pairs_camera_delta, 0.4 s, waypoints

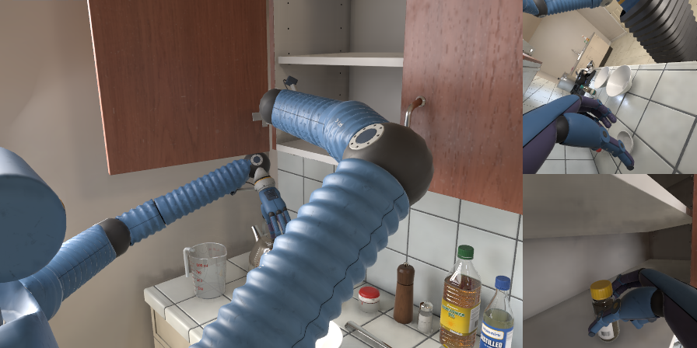R 230 -111 1179, 50 31 81, 87 -13 -48, 43, tips 15 13 145, 24 72 143, 6 71 143, -10 36 57. L 48 194 1415, 20 93 29, -34 -21 92, 61, tips 15 -4 143, 23 -79 142, 6 -79 142, -11 -80 137. Camera 783, -3 -96 -27

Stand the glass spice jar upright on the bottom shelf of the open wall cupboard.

R: position x=-1 y=+1 z=-2 rotation rx=-0.1 ry=+0.0 rz=+0.2 grip=+2 thumb thumb_x=+0 thumb_y=-1 thumb_z=+0 index index_x=+0 index_y=+1 index_z=+0 middle middle_x=+0 middle_y=+1 middle_z=+0 ring ring_x=+0 ring_y=+0 ring_z=+0 | L: position x=+0 y=+0 z=+0 rotation rx=-0.1 ry=+0.0 rz=+0.0 grip=-1 thumb thumb_x=+0 thumb_y=+0 thumb_z=+0 index index_x=+0 index_y=+0 index_z=+0 middle middle_x=+0 middle_y=+0 middle_z=+0 ring ring_x=+0 ring_y=+1 ring_z=+0
